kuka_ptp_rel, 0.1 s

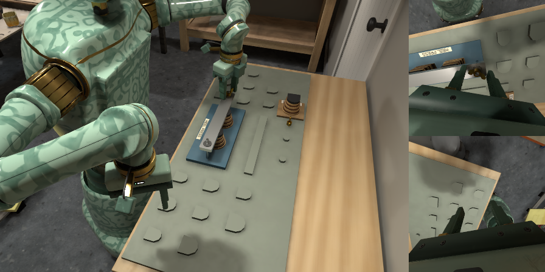R joints 141 81 -111 120 -122 127 -126, 398 -390 162, 0 0 -100, -87 -49 0, 60. L joints 104 35 -84 116 134 -117 -83, 439 114 100, 0 0 -100, 41 91 0, 47. Torso joints 239. Base. Camera 613 -673 686, -22 68 -70, 95 31 0

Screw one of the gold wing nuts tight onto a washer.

L: PTP_REL {A1 2.03, A2 -0.04, A3 -2.23, A4 0.00, A5 -0.28, A6 2.46, A7 9.79}
